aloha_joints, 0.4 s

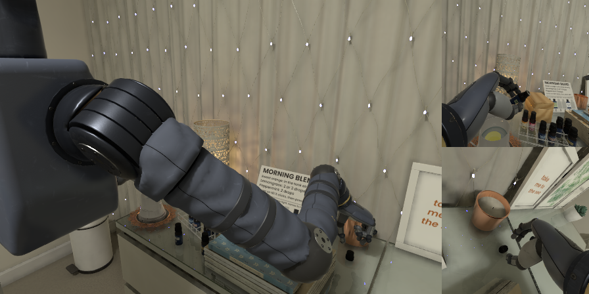R joints 35 37 -28 73 11 -79 67, 621 -446 69, 0 0 -100, 59 -81 0, 36, tips 15 21 124, 24 72 125, 6 73 125, -10 41 66, -21 39 59. L joints 59 65 -118 121 105 59 -3, 449 158 170, 54 -73 -43, -78 -23 -59, 18, tips 16 -31 124, 24 -64 125, 6 -63 125, -10 -43 56, -22 -42 51. Torso joints 750. Base. Camera -145 -527 545, 78 55 -28, 57 -82 -1
[1.030, 1.138, -2.063, 2.115, 1.827, 1.028, -0.052, 0.19, 0.016, -0.031, 0.124, 0.024, -0.064, 0.125, 0.006, -0.063, 0.125, -0.010, -0.043, 0.056, -0.022, -0.042, 0.051, 0.613, 0.644, -0.493, 1.279, 0.194, -1.374, 1.167, 0.38, 0.015, 0.021, 0.124, 0.024, 0.072, 0.125, 0.006, 0.073, 0.125, -0.010, 0.041, 0.066, -0.021, 0.039, 0.059, 0.750, 0.000, 0.000, 0.000]

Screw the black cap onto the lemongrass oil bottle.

[0.921, 0.891, -1.955, 2.137, 2.096, 1.090, 0.335, 0.03, 0.019, -0.062, 0.110, 0.022, -0.048, 0.119, 0.005, -0.047, 0.117, -0.010, -0.043, 0.056, -0.021, -0.041, 0.052, 0.611, 0.645, -0.492, 1.282, 0.194, -1.375, 1.167, 0.38, 0.016, 0.021, 0.124, 0.024, 0.072, 0.125, 0.006, 0.073, 0.125, -0.010, 0.040, 0.065, -0.021, 0.039, 0.059, 0.750, 0.000, 0.000, 0.000]
